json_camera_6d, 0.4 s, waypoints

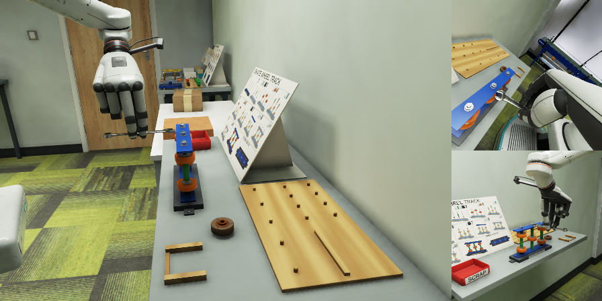R -219 -50 793, 6 95 30, 26 28 -92, 8, tips 23 48 177, 33 77 177, 9 77 176, -14 61 79, -31 59 72. Base. Camera 1192, -2 -94 -35
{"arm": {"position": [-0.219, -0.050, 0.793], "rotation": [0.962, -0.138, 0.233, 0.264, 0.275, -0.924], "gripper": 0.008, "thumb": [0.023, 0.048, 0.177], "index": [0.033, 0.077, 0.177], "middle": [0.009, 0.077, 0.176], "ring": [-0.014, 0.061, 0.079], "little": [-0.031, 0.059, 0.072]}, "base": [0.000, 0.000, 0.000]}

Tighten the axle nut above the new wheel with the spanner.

{"arm": {"position": [-0.206, -0.044, 0.787], "rotation": [0.993, -0.078, 0.089, 0.107, 0.282, -0.953], "gripper": 0.000, "thumb": [0.023, 0.070, 0.170], "index": [0.031, 0.065, 0.172], "middle": [0.008, 0.069, 0.172], "ring": [-0.014, 0.061, 0.079], "little": [-0.030, 0.059, 0.073]}, "base": [0.000, 0.000, 0.000]}
